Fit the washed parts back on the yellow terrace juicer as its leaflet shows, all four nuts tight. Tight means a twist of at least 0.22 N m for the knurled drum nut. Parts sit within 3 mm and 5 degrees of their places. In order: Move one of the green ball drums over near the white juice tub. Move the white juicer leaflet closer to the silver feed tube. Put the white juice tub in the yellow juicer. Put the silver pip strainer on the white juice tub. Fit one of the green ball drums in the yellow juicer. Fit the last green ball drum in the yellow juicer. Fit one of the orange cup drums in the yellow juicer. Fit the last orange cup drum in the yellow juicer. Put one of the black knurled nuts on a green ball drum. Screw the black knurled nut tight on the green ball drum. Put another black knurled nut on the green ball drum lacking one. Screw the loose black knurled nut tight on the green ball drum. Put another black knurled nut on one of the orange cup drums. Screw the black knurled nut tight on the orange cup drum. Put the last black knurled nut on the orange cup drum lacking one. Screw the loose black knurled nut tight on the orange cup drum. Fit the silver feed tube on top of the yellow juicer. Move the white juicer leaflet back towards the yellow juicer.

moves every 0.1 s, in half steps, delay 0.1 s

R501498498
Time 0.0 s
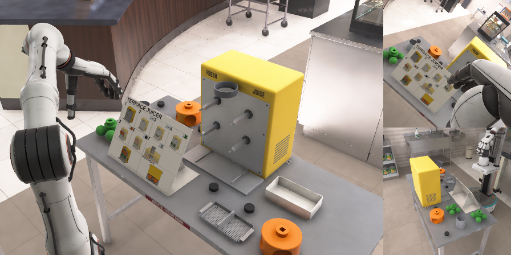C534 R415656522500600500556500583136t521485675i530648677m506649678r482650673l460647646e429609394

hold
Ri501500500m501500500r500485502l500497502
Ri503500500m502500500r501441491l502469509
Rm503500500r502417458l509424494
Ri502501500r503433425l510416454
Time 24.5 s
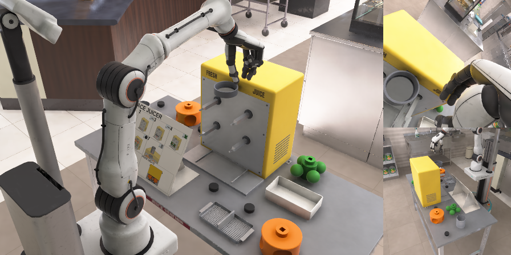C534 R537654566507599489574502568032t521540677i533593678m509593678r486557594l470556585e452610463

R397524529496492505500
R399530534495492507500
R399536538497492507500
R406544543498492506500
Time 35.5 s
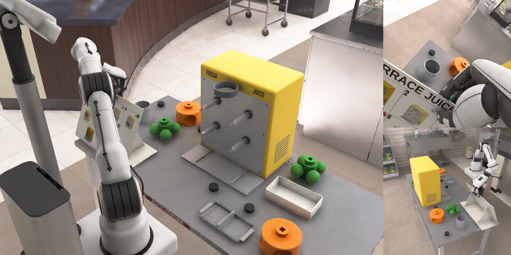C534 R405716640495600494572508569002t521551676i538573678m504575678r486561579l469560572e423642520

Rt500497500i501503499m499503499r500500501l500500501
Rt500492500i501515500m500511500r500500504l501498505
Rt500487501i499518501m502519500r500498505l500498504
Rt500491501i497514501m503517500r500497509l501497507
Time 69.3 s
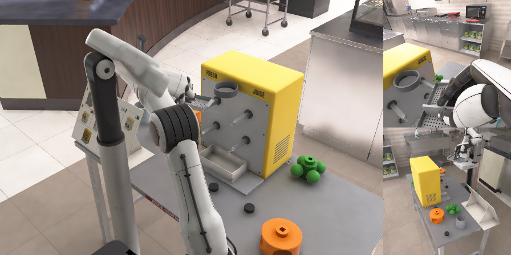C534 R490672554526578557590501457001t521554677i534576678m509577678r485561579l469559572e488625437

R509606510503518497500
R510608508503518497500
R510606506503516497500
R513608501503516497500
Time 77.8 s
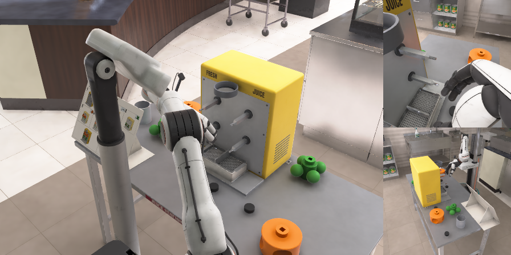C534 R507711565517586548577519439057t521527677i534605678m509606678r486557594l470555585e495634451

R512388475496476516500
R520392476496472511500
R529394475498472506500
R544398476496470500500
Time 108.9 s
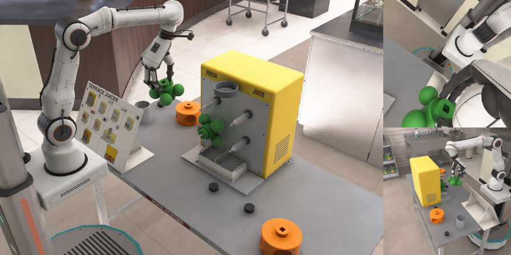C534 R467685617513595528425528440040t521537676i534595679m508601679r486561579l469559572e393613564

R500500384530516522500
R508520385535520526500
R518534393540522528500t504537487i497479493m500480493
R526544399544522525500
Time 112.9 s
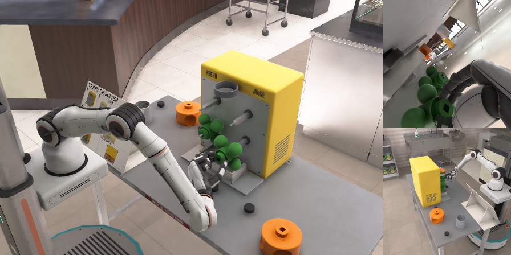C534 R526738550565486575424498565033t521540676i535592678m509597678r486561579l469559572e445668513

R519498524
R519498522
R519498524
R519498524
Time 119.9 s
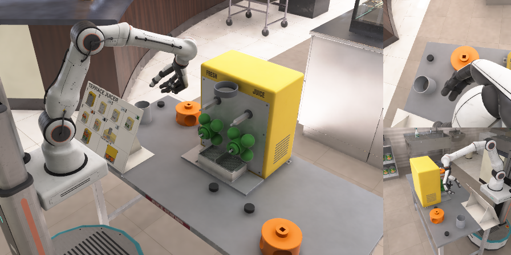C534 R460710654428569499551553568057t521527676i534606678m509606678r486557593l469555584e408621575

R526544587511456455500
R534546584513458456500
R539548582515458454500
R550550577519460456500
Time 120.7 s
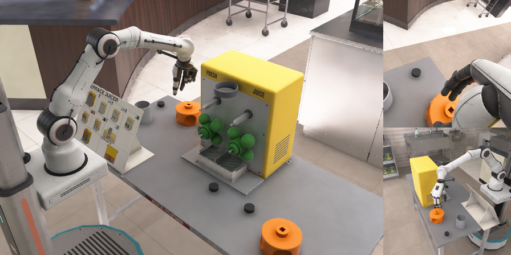C534 R483732687487599491518511598057t521527676i534606678m509606678r486557593l469555584e417634592

R552558520518488477500
R535554509512496485500
R519544501508500490500
R510528497
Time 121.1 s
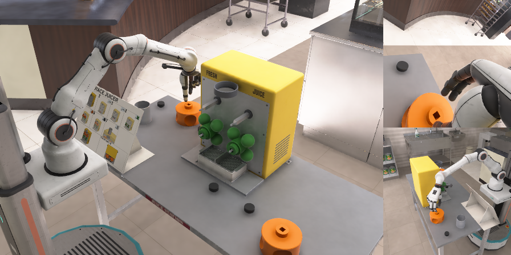C534 R491743691499600499512501599057t521527676i534606678m509606678r486557593l469555584e421639595

hold
hold
hold
hold
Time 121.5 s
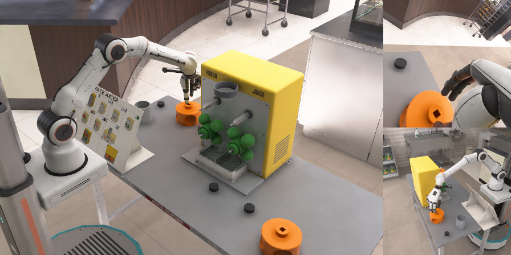C534 R492744691500600500513500599057t521527676i534606678m509606678r486557593l469555584e422639595

hold
R500498496
R500498494
hold
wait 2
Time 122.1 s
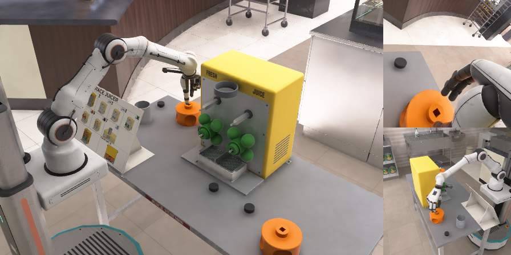C534 R492744690500600500513500599057t521527676i534606678m509606678r486557593l469555584e422639594

R500524500500498500500
R502546501500496500500
R500554500
R500538500
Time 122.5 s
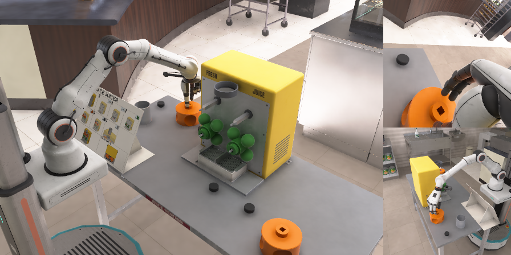C534 R493752690500600499511501599057t521527676i534606678m509606678r486557593l469555584e424643596

R499522497
hold
hold
hold
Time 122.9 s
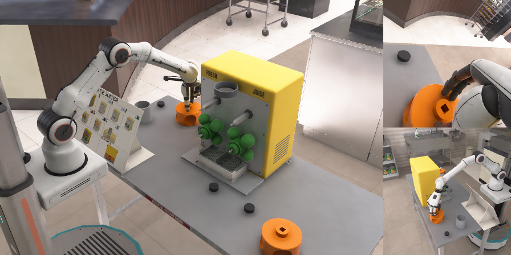C534 R493755690500600500511500599057t521527676i534606678m509606678r486557593l469555584e425644597

Rt500504500i500495500m500495500
hold
Rt500504500i500495500m500495500
Rt500504500i500495500m500495500
Ri500494500m500495500
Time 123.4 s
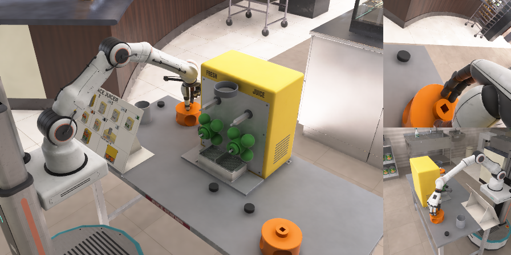C534 R493755690500600500511500599048t522531676i534601678m509600678r486557593l469555584e425644597

Rt500503500i500494500m500495500
Rt500504500i500494500m500495500
Rt500499500i500494500m500495500
Ri500494500m500495500
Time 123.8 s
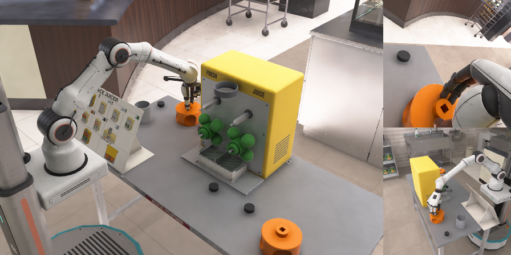C534 R493755690500600500511500599040t522534677i534595678m509594678r486557593l469555584e425644597

Rt500502500i499498500m500499500
Rt501518497i499494498m500494497r500500498l501501498
Rt502533491i498487495m500488494r500500496l501501496
Rt504541486i497481493m499483492r500500496
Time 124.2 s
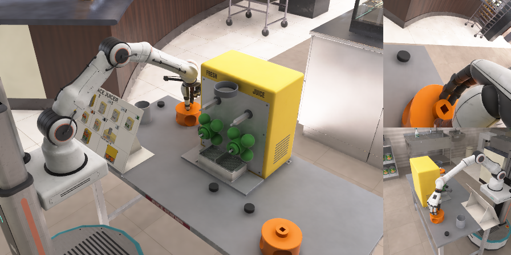C534 R493755690500600500511500599036t521535677i534592678m509592678r486557592l470556583e425644597

Rr500500496l501501496
Rt504540487i497481494m499482493r500500496l501501497
R498482499r500501496l501501497
R496452499501502503500r500501496l500501497
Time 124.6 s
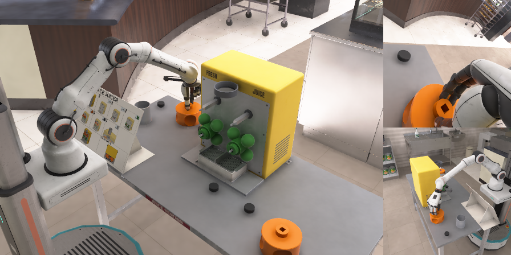C534 R493755690500600500511500599034t521536676i534592678m508592678r486557587l470557578e425643596

R491418495502504505500
R485392483501510509500i497480494m499481492r499501496l500501497
R474388473502516516500
R464394467505520521500r499501497l500501497
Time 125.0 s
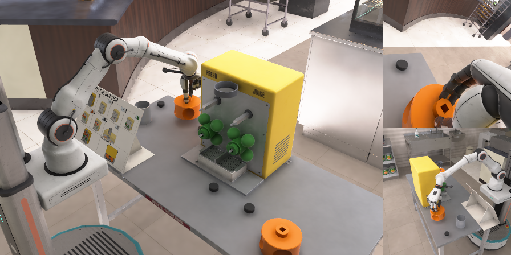C534 R490738688495600501517499599034t522537676i534592678m508592678r486559582l470558574e419634590

R453402460504524527500
R446408458502528533500r500502498
R442416456503532537500
R439420457502534544500
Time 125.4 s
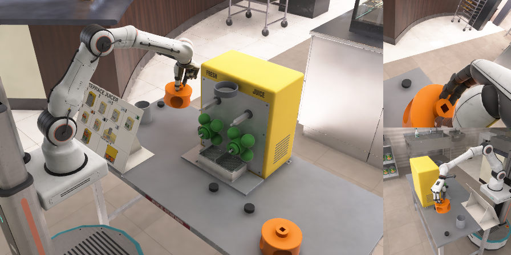C534 R479718680476597508535501594034t522537676i534592678m508592678r486560580l469559572e409623580

R435420458502536550500
R437424458501538554500
R443432459500538556500
R449436459499540559500
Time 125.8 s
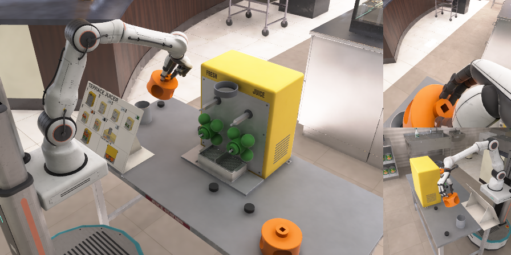C534 R464702672448583521557515581034t521537676i534592678m508592678r486560579l469559572e400616571

R459442456497540559500
R468448455495538558500
R476452450495536558500
R485456445495538558500
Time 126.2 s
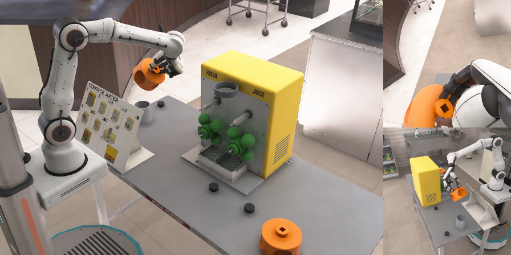C534 R455690664427556540567544560034t521537676i534592678m508591677r486560579l469559572e394613564

R490460438493538557500
R494464433491538557500
R498468426491540557500
R502472423491538557500
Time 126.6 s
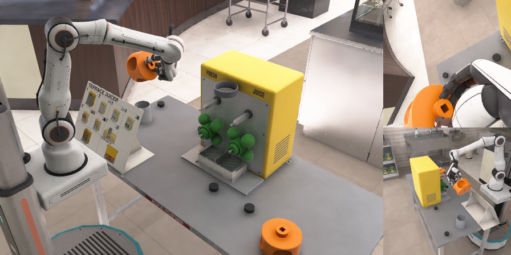C534 R453681652426528560558572538034t522537676i534592678m508592677r486560579l469559572e388611558

R503478415491538557500
R504484412490540554500
R503490409491540552500
R502496406491540552500
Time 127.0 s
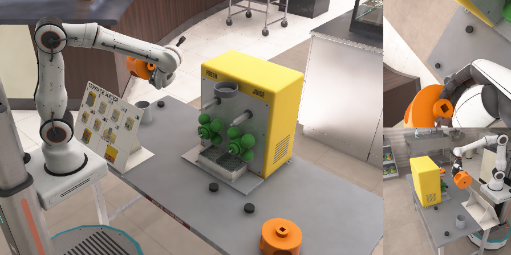C534 R455676634442506581533593516034t522537676i534592678m508592677r486560579l469559572e380609553

R500502406491540552500
R498506405493542551500
R495512406496542550500
R495518408496542550500
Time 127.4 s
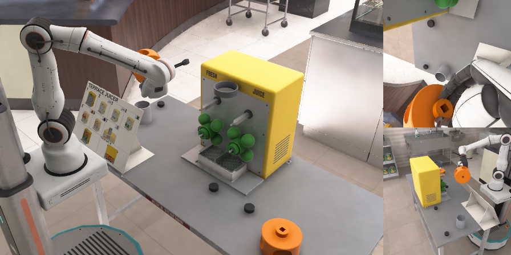C534 R457676614473496596500600504034t522537676i534592678m508592677r486560579l469559572e372609551

R497524409498544551500t503539487i497479493m500482493
R497528413502544550500
R503534415504546551500
R511538423507544548500
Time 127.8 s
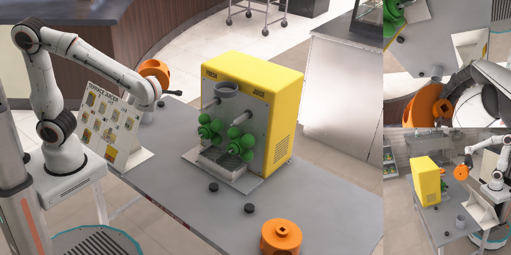C534 R458682595509494599465593509034t522537677i535592678m508592678r486560579l469559572e369609552

R521542424512544547500
R533548425515546549500
R546550432519544546500
R555554440520542542500
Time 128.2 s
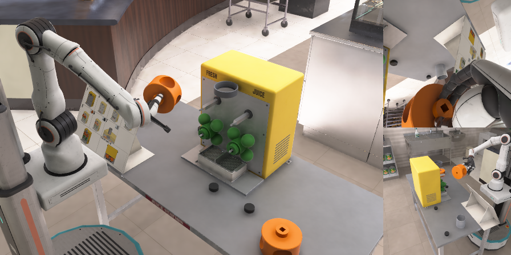C534 R465692578544496590442575532034t522537677i535592678m508592678r486560579l469559572e378609548

R562554451521540536500
R564550467517534528500
R556536487512524520500
R547522505506514513500
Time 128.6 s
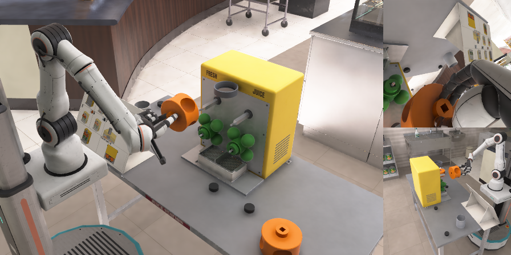C534 R480703568566499575437553556034t522537677i535592678m508592678r486560579l469559572e392612539

R529508513502508505500
R512500509502504501500
hold
hold
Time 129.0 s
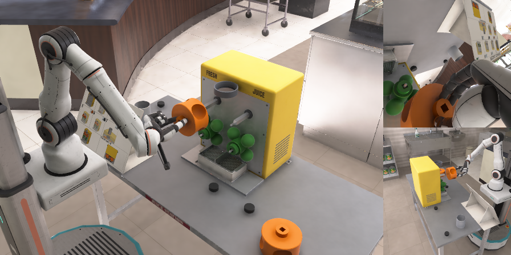C534 R485706570569500572437549560034t522537677i535592678m508592678r486560579l469559572e394613539

hold
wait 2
R499498504
hold
hold
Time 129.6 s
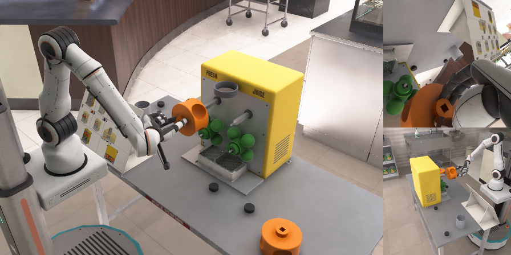C534 R485706570569500572437550560034t522537677i535592678m508592678r486560579l469559572e394613539

hold
R512496509504498495500
R523494518505496493500
R526494523502496494500
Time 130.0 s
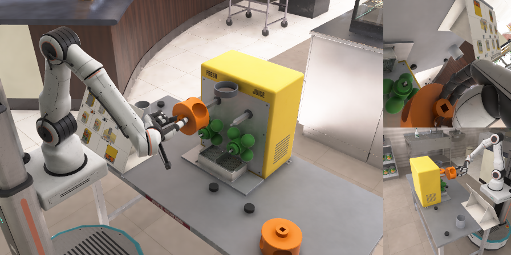C534 R488705572568498573437550560034t522537677i535592678m508592678r486560579l469559572e396614539

R523496524502498494500
R523496524
R521498523
R520498525
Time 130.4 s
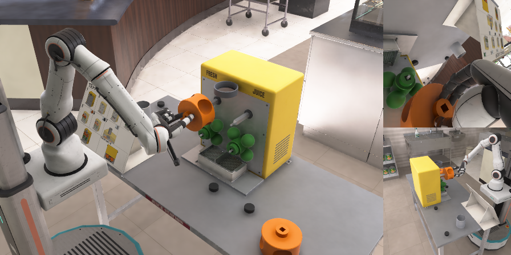C534 R493705577567496574438551559034t522537677i535592678m508592678r486560579l469559572e400615539

R521498523
R523496524
R523496524
R520498525
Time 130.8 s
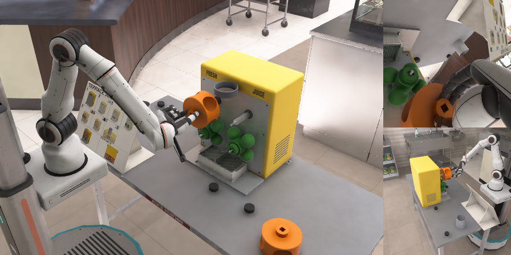C534 R499705582567496574438551559034t522537677i535592678m508592678r486560579l469559572e402615541

R521498523
R521498523
R521498523
R520496525
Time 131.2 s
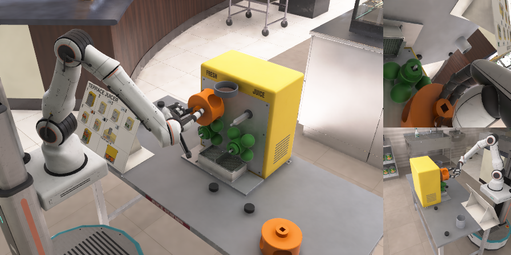C534 R504705588567496574438551559034t522537677i535592678m508592678r486560579l469559572e405616542

R521498523
R519498522
R518496520
R510498512
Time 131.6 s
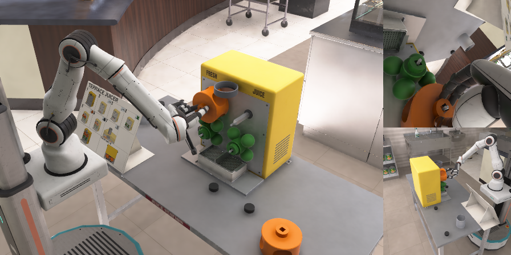C534 R508705593567496574438551559034t521537676i535592678m508592678r486560579l469559572e408618543

hold
hold
R499498502
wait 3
R497498501
hold
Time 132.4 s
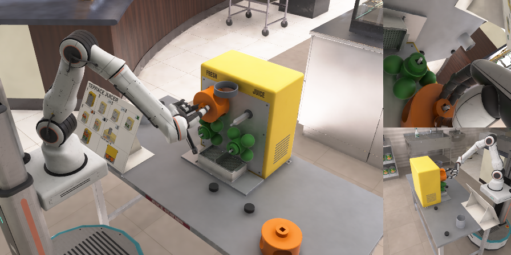C534 R508705593567496574438551560034t521537677i535592678m508592678r486560579l469559572e408617543

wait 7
R498498499500500500500t502522494i498489497m500489496
Rt500502500i500499500m500499500
Rt500499500i500501500m500501500
Rt500499500i500501500m500501500
